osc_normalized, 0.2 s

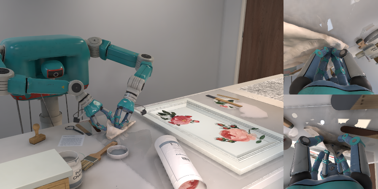R 520 91 39, 34 51 -79, -65 73 19, 50, tips 0 -32 123, 31 0 123, 0 32 123, -31 0 123. L 537 139 25, 20 -59 -79, 93 36 -4, 0, tips 0 7 124, 7 0 125, 0 -7 125, -6 0 127. Camera 1605 -476 566, -78 54 -30, 57 82 1

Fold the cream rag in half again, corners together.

[0.000, 0.000, 0.000, 0.000, 0.000, 0.000, 0.20, 0.000, 0.000, 0.000, 0.000, 0.000, 0.000, 0.000, 0.000, 0.000, 0.000, 0.000, 0.000, 0.000, 0.001, -0.009, 0.000, 0.000, 0.000, 1.00, 0.000, 0.000, 0.000, 0.000, 0.000, 0.000, 0.000, 0.000, 0.000, 0.000, 0.000, 0.000]
